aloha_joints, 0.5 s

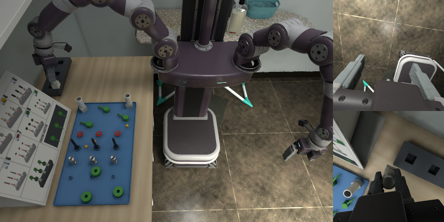R joints 83 31 11 82 11 44 -38, 160 -690 944, 16 -18 -97, -78 -62 -1, 25. L joints 26 44 15 91 1 29 -27, 450 371 777, 0 0 -100, 0 -100 0, 94. Torso joints 631. Base. Camera 839 -182 1633, -59 0 -81, -1 100 1
[0.455, 0.773, 0.265, 1.589, 0.014, 0.515, -0.467, 1.00, 1.444, 0.534, 0.198, 1.430, 0.199, 0.776, -0.670, 0.27, 0.631, 0.000, 0.000, 0.000]

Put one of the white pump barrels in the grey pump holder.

[0.455, 0.775, 0.264, 1.587, 0.014, 0.515, -0.467, 1.00, 1.539, 0.709, 0.160, 1.241, 0.211, 0.820, -0.768, 0.20, 0.631, 0.000, 0.000, 0.000]
